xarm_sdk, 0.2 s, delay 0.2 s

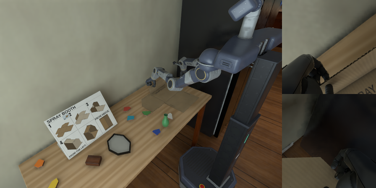R 621 -277 26, -9 32 -94, 26 -91 -33, 26, tips 16 19 106, 16 76 108, 6 44 75, -10 40 66, -21 39 60. L 680 91 68, -10 -3 -99, -99 -13 11, 0, tips 18 -36 104, 20 -51 105, 6 -46 60, -10 -43 56, -22 -42 51. Base. Camera -314 928 946, 66 -46 -59, -61 -79 -7
right.set_servo_cartesian([620.5, -277.2, 25.5, -160.8, 0.0, 16.0])
right.set_gripper_position(229)
right.move_thumb(16.4, 19.1, 106.5)
right.move_index(16.0, 76.3, 108.2)
right.move_middle(6.2, 43.6, 74.7)
right.move_ring(-9.6, 40.4, 66.4)
right.move_little(-21.2, 39.0, 59.9)
left.set_servo_cartesian([679.5, 91.0, 67.7, 173.8, -0.7, -82.3])
left.set_gripper_position(0)
left.move_thumb(17.6, -36.1, 104.3)
left.move_index(19.6, -51.0, 104.7)
left.move_middle(6.4, -46.1, 60.2)
left.move_ring(-10.1, -43.1, 56.2)
left.move_little(-22.3, -41.6, 51.1)
base.move(0.0, 0.0, 0.0)

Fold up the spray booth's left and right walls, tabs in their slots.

right.set_servo_cartesian([619.3, -257.6, 85.5, -146.1, -1.9, 15.7])
right.set_gripper_position(191)
right.move_thumb(16.5, 19.0, 106.5)
right.move_index(18.0, 67.0, 105.3)
right.move_middle(5.9, 43.6, 74.5)
right.move_ring(-9.6, 40.5, 66.6)
right.move_little(-20.9, 39.8, 59.4)
left.set_servo_cartesian([670.6, 91.0, 45.2, 172.5, -0.2, -82.0])
left.move_thumb(20.7, -53.4, 96.0)
left.move_index(22.7, -37.7, 98.0)
left.move_middle(6.4, -45.0, 62.9)
left.move_ring(-10.2, -43.3, 56.0)
left.move_little(-21.9, -41.6, 51.0)
base.move(-0.1, -0.1, 0.0)
